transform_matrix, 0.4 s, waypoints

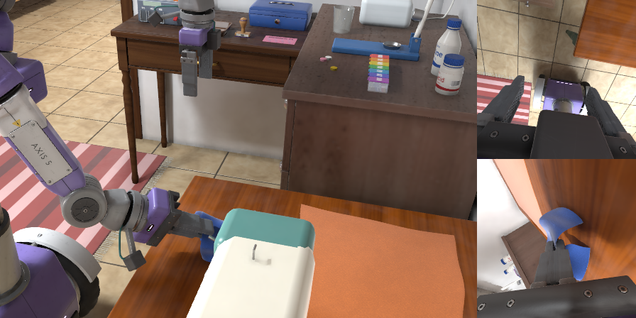R 651 -143 811, 75 48 -46, -52 0 -85, 3. L 544 151 965, 0 0 -100, 0 -100 0, 94. Camera 872 -837 1390, -20 84 -51, 97 25 3
right matrix: 0.406 -0.520 0.751 0.651 -0.879 0.003 0.477 -0.143 -0.250 -0.854 -0.456 0.811; gripper: 0.003
left matrix: 1.000 0.000 0.000 0.544 0.000 -1.000 0.000 0.151 0.000 0.000 -1.000 0.965; gripper: 0.094

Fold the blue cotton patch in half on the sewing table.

right matrix: 0.409 -0.531 0.742 0.631 -0.880 -0.012 0.476 -0.153 -0.243 -0.847 -0.472 0.805; gripper: 0.000
